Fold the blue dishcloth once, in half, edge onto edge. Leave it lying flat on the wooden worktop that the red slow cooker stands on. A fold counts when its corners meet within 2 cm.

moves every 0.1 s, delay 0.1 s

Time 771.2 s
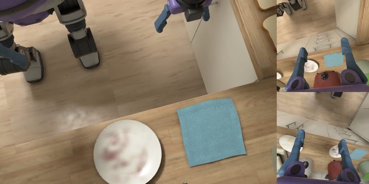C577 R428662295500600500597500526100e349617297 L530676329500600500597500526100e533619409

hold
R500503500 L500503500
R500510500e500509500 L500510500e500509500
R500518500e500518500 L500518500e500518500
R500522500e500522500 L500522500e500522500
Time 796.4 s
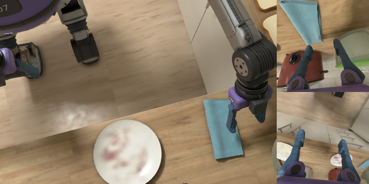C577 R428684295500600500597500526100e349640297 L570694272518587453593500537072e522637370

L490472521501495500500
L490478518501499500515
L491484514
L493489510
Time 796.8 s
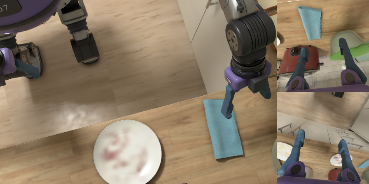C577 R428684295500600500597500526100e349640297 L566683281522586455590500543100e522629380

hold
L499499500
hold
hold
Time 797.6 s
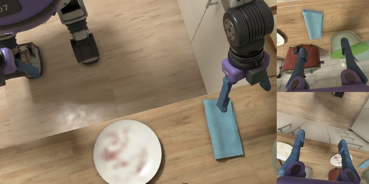C577 R428684295500600500597500526100e349640297 L565681283522587455590500543100e522628381

hold
hold
hold
hold
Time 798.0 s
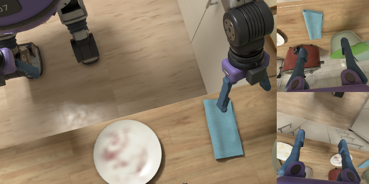C577 R428684295500600500597500526100e349640297 L565681283522587455590500543100e522628381

done
